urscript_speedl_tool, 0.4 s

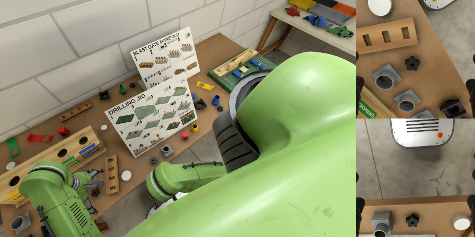R -34 678 64, 0 100 0, -81 0 -59, 126, tips 19 -74 146, 18 74 147, -18 74 147, -18 -74 146. L -327 662 62, 0 100 0, 6 0 -100, 126, tips 19 74 147, 18 -74 147, -18 -74 147, -18 74 146. Base. Camera 818, 0 86 50, 100 0 0

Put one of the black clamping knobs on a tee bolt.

speedl(in_tool([0.000, 0.001, 0.000, 0.00, 0.00, 0.00]), a=5) # right
rq_move(0) # right
set_thumb([0.000, 0.000, 0.000]) # right
set_index([0.000, 0.000, 0.000]) # right
set_middle([0.000, 0.000, 0.000]) # right
set_ring([0.000, 0.000, 0.000]) # right
speedl(in_tool([-0.001, 0.001, 0.000, 0.00, 0.00, 0.00]), a=5) # left
rq_move(0) # left
set_thumb([0.000, 0.000, 0.000]) # left
set_index([0.000, 0.000, 0.000]) # left
set_middle([0.000, 0.000, 0.000]) # left
set_ring([0.000, 0.000, 0.000]) # left
set_base([0.000, 0.058, -0.001])
